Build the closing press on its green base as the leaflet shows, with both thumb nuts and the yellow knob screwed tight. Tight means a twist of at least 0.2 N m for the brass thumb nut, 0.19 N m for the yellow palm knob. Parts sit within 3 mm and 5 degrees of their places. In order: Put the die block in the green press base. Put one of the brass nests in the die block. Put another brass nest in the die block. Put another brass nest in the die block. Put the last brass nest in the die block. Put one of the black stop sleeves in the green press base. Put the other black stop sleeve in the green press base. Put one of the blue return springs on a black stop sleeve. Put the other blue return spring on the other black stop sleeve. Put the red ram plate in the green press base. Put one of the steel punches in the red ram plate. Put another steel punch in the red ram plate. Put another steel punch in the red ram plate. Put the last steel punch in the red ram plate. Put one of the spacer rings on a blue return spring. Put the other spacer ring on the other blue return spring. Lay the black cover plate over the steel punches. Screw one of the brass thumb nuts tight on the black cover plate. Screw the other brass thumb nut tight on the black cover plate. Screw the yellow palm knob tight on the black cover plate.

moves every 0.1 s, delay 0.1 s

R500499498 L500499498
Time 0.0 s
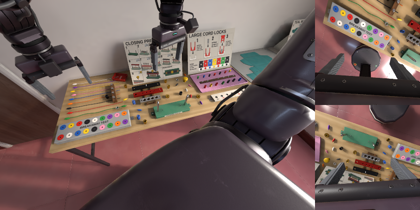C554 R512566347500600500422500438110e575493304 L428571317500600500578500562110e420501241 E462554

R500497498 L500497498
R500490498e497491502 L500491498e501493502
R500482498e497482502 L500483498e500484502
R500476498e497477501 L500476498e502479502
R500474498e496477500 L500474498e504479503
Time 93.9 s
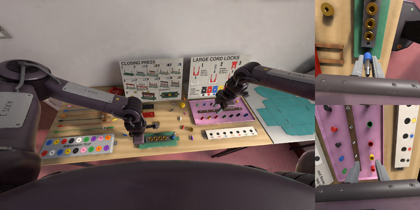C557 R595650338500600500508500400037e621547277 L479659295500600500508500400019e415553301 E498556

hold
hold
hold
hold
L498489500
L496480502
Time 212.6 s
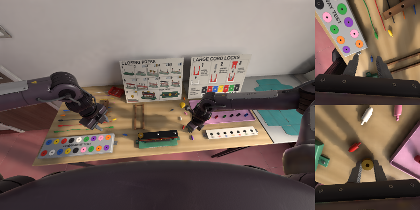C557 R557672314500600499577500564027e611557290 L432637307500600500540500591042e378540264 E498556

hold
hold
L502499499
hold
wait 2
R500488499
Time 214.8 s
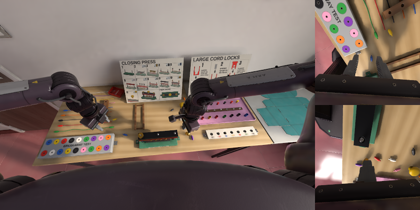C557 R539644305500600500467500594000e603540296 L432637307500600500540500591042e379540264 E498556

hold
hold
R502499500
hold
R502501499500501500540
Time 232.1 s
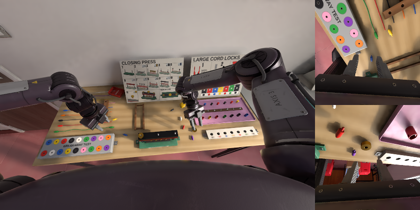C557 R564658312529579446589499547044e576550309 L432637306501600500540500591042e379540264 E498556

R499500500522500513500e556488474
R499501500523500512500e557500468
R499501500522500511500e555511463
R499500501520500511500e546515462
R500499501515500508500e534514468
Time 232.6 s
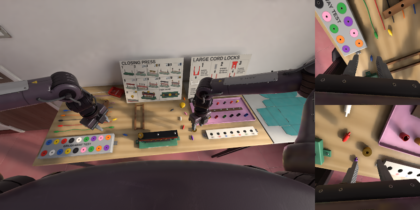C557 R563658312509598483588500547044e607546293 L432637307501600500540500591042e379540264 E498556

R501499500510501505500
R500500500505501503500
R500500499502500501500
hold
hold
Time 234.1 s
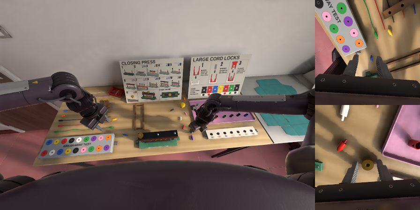C557 R563673313500600500589500546044e615558285 L432637307500600500540500591042e379540264 E498556

R501499500500500500460
R500500500500500500460
R500500499
hold
R500499499500500500471
hold
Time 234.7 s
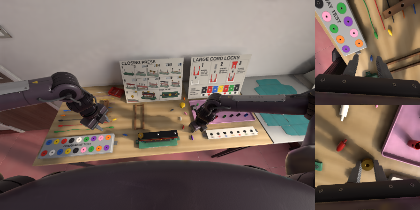C557 R563673313500600500589500546028e615558285 L432637307500600500540500591042e379540264 E498556

R500499499
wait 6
R499499500
hold
hold
hold
R500488499
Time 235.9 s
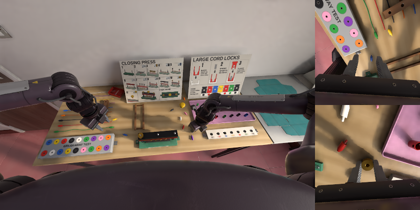C557 R562673313500600500589500546027e615558285 L432637307500600500540500591042e379540264 E498556

R500475499
R500465499500499501500
R498462498500496500500
R494470497500489500500
R490481495499481500500
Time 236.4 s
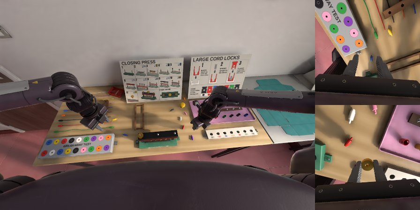C557 R562659313500600500588500548027e618553281 L432637307500600500540500591042e379540264 E498556

R486487494499474500500
R482489493500469500500e489491513
R481490492500467500500
R481490492500466500500
R481490491500466500500
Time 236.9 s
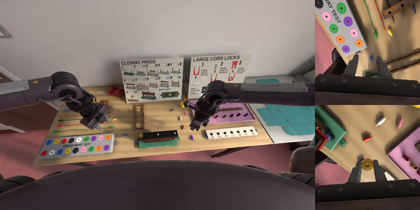C557 R554651310500600500553500585027e615548286 L432637307500600500540500591042e379540264 E498556

R481489492500467500500
R482489492500467500500
R482490492500466500500e485489513
R482490492500466501500
R482490492500467501500
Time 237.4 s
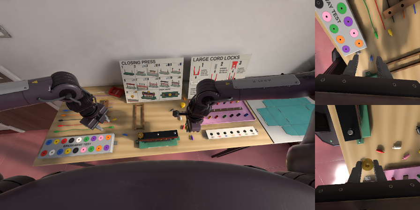C557 R544646306500600500491500600027e608544292 L432637307500600500540500591042e379540264 E498556

R481489492500467500500
R481490492500466500500
R482491492500466500500
R482492492500467500500
R484495493500470500500e480492510
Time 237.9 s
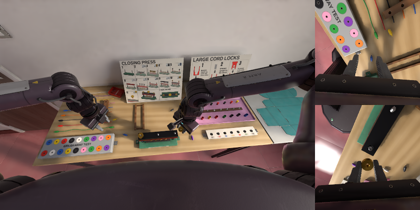C557 R533641302500600500433500574027e600540298 L432638307500600500540500591042e379540264 E498556

R486499493500473500500
R490502495500480500500
R493503496500487501500
R497502498500494501500
hold
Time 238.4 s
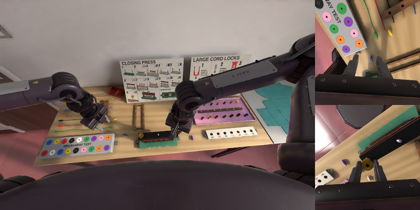C557 R526641299500600500407500538027e592538303 L432638307500600500540500591042e379540264 E498556

R501500499500500500500
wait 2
R501499499
hold
R502499498
hold
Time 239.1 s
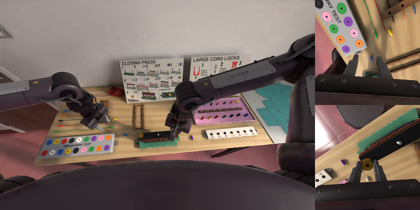C557 R526641299500600500407500536027e591538303 L432638307500600500540500591042e379540264 E498556

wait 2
R501500500
R501501500
R502502499
R502503499
R501504499
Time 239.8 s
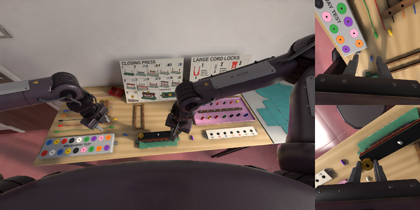C557 R526642299500600500407500536027e592538303 L432638307500600500540500591042e379540264 E498556

R501504499
R501504499
R501504499
R501503499
R501502499
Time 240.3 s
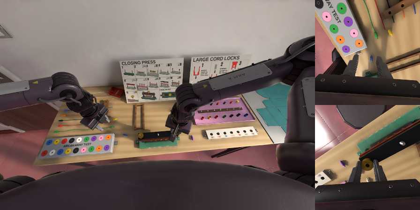C557 R527644299500600500407500537027e591540303 L432638307500600500540500591042e379540264 E498556

R501502499
hold
hold
R501501499500523500500
R501501499500547500500
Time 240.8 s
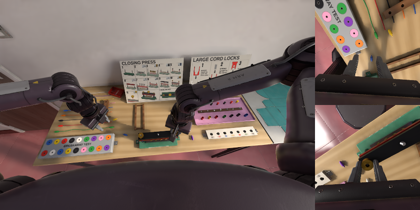C557 R526645299500600500407500537027e591540303 L432638307500600500540500591042e379540265 E498556

R501501499500556500500
R501501499500557500500e501507500
R501501499500556500500
R501501499500557500500
R501501499500557500500
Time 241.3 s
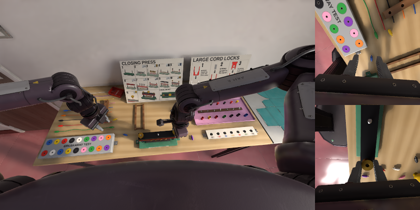C557 R527645299500600500489500599027e593545303 L432638307500600500540500591042e379540265 E498556

R501501499500556500500
R501501499500556500500e500503500 Le501501502
R501501499500557500500e497497501
R501501500500557500500
R501501500500557500500e502506499 Le500500501
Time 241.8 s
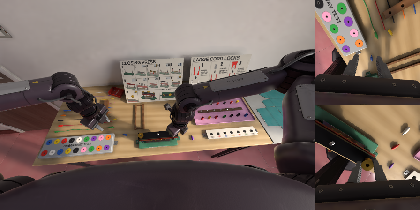C557 R527644299500600500581500558027e594547303 L432637307500600500540500591042e379540265 E498556

R501501500500557500500e500498500 Le501498502
R502501500500557500500e500497500
R502501500500556500500
R502501500500556500500e502507499
R502501500500557500500e499496501 Le501497502
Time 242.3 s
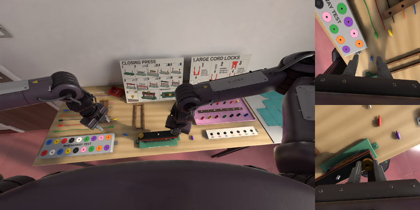C557 R527644299500600500590500457027e595548302 L433637307501600500540500591042e379540265 E498556

R502501500500557500500
R502501500500557500500e501504499
R502501500500557500500e499500500
R502501500500557500500e497495501
R502501500500556500500
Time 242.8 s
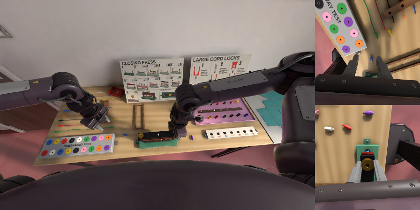C557 R526645299500600500506500400027e595548302 L432638307500600500540500591042e379539265 E498556

R502501499500556500500e501506499
R502501499500557500500e497497501
R502501499500557500500 Le500502501
R502501499500553500515
R502501499500532500508
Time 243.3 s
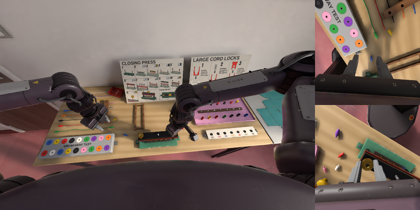C557 R526645299500600500416500446027e594548302 L432638307501600500540500591042e379540265 E498556

R502501499500511500500
hold
hold
R501500499500500500500
hold
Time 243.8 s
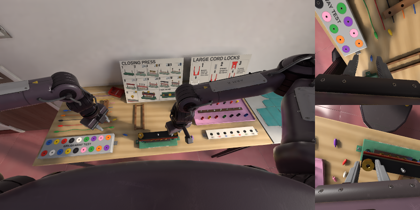C557 R526645299500600500407500462036e595550302 L432638307500600500540500591042e379540264 E498556

R500499499
R500499499500496500500e498496501
R501499499500476500500e498493501
R501499499500455500500
R501500498500445500500e495490502
R501500499500443500500
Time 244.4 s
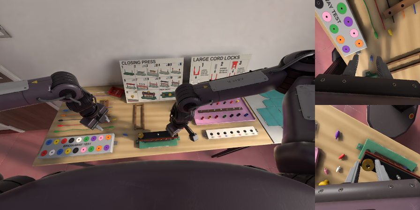C557 R527645299500600500426500433035e594547302 L432637307500600500540500591042e379540264 E498556

R500499499500443500500
R501499499500443500500
R501499499500442501500e496489500
R501500499500443501500
R501499499500443500500
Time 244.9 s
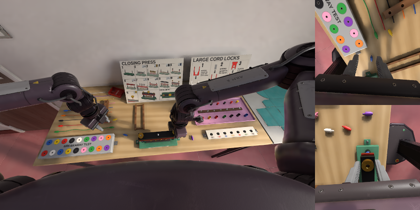C557 R527645299500600500525500403035e592542303 L432638307500600500540500591042e379540264 E498556

R501499499501443500500e493489501
R500500499500443500500
R501499499500443500500
R501499499500443500500e495488500
R501500499500443501500
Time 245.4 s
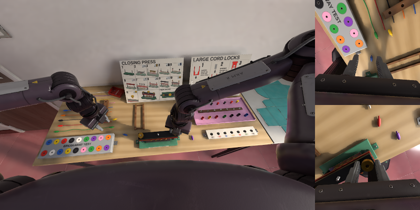C557 R527645299500600500597500477035e589536303 L432637307500600500540500591042e379540264 E498556

R501500499500443500500e493488500
R501499499500443500500
R501499499500443500500e500499500
R501499499500443500500
R501500499500443500500e501502501
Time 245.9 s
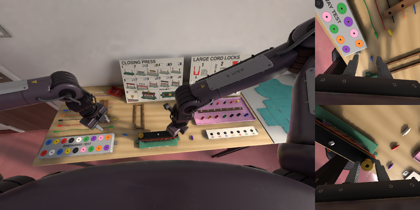C557 R527644299500600500566500575035e586531303 L432637307500600500540500591042e379540264 E498556

R501499500500443501500
R501500499500443501500e499498500
R501500499500443500500e501503501
R501499499500443500500
R501499499500443500500
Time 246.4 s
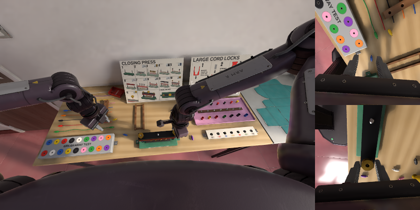C557 R527645299500600500474500597035e586532304 L432638307500600500540500591042e379540264 E498556

R501499499500443500500
R500500499500447500465
R501500499500467500500
R501499499
hold
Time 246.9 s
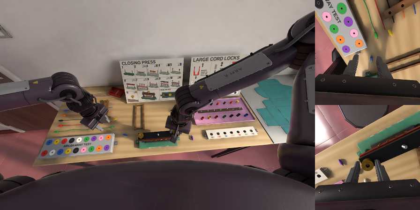C557 R527645299500600500404500527035e583527303 L432638307500600500540500591042e379540264 E498556

R501500499500500500500
hold
hold
hold
R501500499500524500500
R501500499500548500500
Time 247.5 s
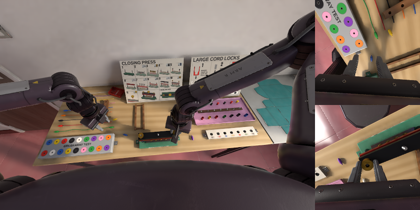C557 R527645299500600500405500530027e583527303 L432638307501600500540500591042e379540264 E498556

R501500499500556500500e507511500
R501500499500556500500
R501500499500556500500
R501500499500557500500
R501500499500557500500
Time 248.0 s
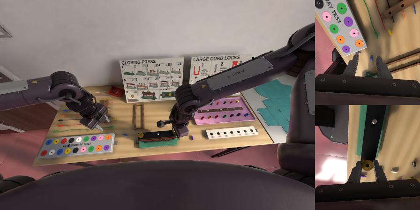C557 R527644299500600500479500598027e588533303 L432637307500600500540500591042e379540264 E498556

R501500499500556500500e505509500
R501500500500556500500
R501500500500557500500
R501500500500557500500
R501500500500557500500e502508500
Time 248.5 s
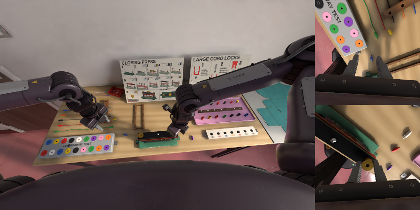C557 R527644299500600500576500565027e591539303 L432637307501600500540500591042e379540265 E498556

R501500500500556500500
R501500500500556500500
R501500500500557500500
R502500500500557500500
R502500500500556500500e502507499
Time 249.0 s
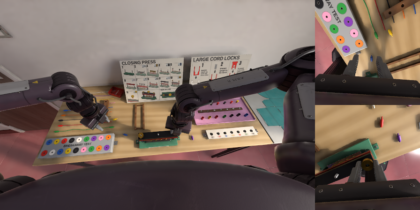C557 R526645299500600500593500464027e594545303 L432637307501600500540500591042e379540265 E498556

R502500500500556500500
R502500500500557500500e502507499
R502500500500556500500e498497501 Le501499502
R502500500500556500500
R503500500500557499500e501504500 Le501500501
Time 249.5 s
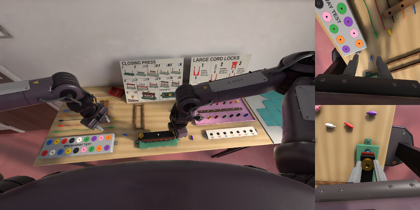C557 R526645299499600500514500401027e594548303 L432638307500600500540500591042e379540265 E498556

R503500500500557500500e499501500
R503500499500556500500e497495501
R503500499500556499500 Le501502502
R502500499500552500515
R502500499500533500508
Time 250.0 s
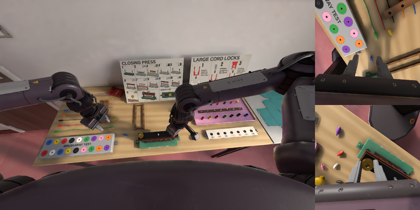C557 R526645299500600500420500440027e595548302 L433637307500600500540500591042e379539265 E498556

hold
hold
hold
R501500499500500500500
R501499499500496500500e498497501
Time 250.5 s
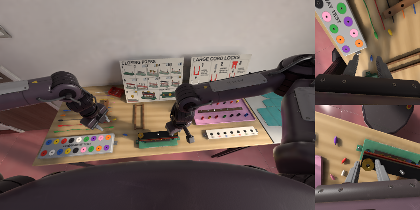C557 R527645299500600500410500457035e595550302 L432637307500600500540500591042e379540264 E498556

R501499498500476500500e498492501
R500500499500454500500
R500500499500445500500
R501499499500443500500e497490501
R501499499500443500500
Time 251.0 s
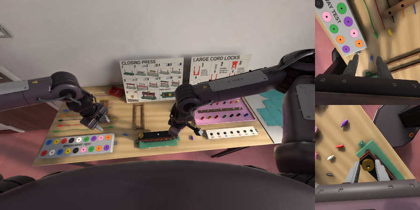C557 R527645299500600500457500410035e594547303 L432637307500600500540500591042e379540264 E498556

R501499499500443500500
R501500498500443500500e497491501
R500500498500443500500
R500499499500443500500e495488501
R501499500500443500500
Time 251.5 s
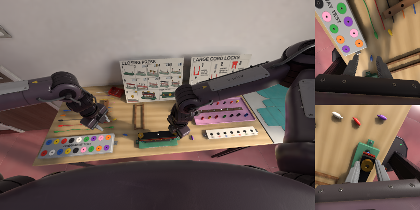C557 R526645299500600500560500420035e592542303 L432637307500600500540500591042e379540264 E498556

R501499499500443500500e495489501
R501500499500443500500
R501500499500443501500e494488500
R501500499500443500500
R501499499500443500500
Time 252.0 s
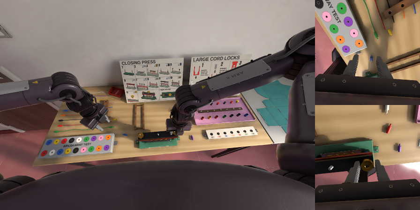C557 R527645299500600500599500516035e588535304 L432637307500600500540500591042e379540264 E498556

R500499499500443500500
R501499499500443500500e499498500
R501499499500443501500
R501500499500443501500e500499499
R501500499500443500500e500502501
